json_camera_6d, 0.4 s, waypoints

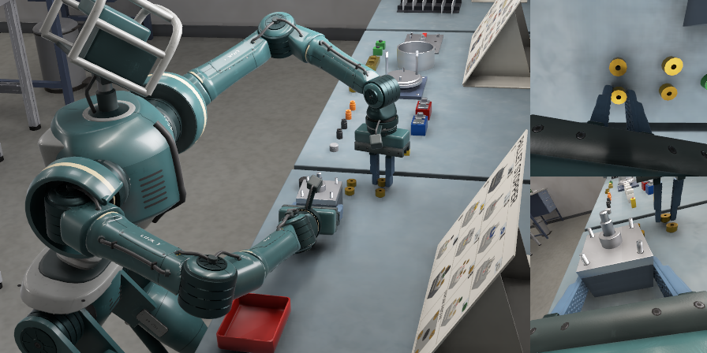R 109 68 1848, 24 -18 95, 97 5 -24, 84. L 259 7 1953, 7 89 46, -88 -16 45, 20. Base. Camera 943, -7 -89 -46
{"right": {"position": [0.109, 0.068, 1.848], "rotation": [0.003, -0.982, -0.189, 0.970, 0.049, -0.238], "gripper": 0.084}, "left": {"position": [0.259, 0.007, 1.953], "rotation": [-0.473, 0.433, -0.767, -0.878, -0.165, 0.449], "gripper": 0.020}, "base": [0.000, 0.000, 0.000]}

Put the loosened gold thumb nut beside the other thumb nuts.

{"right": {"position": [0.108, 0.068, 1.848], "rotation": [0.003, -0.981, -0.192, 0.969, 0.050, -0.240], "gripper": 0.074}, "left": {"position": [0.259, 0.010, 1.955], "rotation": [-0.473, 0.434, -0.767, -0.878, -0.165, 0.449], "gripper": 0.000}, "base": [0.000, 0.000, 0.000]}
